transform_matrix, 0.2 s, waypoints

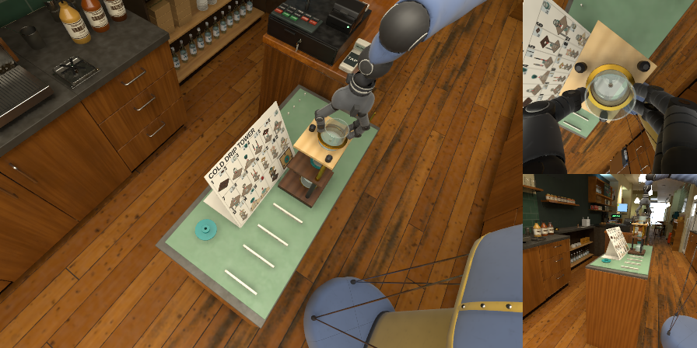R 642 -250 1235, 3 0 -100, -86 -50 -2, 71, tips 0 -48 176, 15 46 176, -15 46 175. Base. Camera 583 354 1910, 21 -43 -88, -83 -56 8
matrix: 0.501 -0.865 0.030 0.642 -0.865 -0.501 -0.003 -0.250 0.017 -0.024 -1.000 1.235; gripper: 0.071; thumb: 0.000 -0.048 0.176; index: 0.015 0.046 0.176; middle: -0.015 0.046 0.175
base: 0.000 0.000 0.000

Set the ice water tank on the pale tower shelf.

matrix: 0.501 -0.865 0.030 0.642 -0.865 -0.501 -0.003 -0.250 0.018 -0.025 -1.000 1.225; gripper: 0.056; thumb: 0.000 -0.032 0.174; index: 0.015 0.035 0.174; middle: -0.015 0.035 0.174
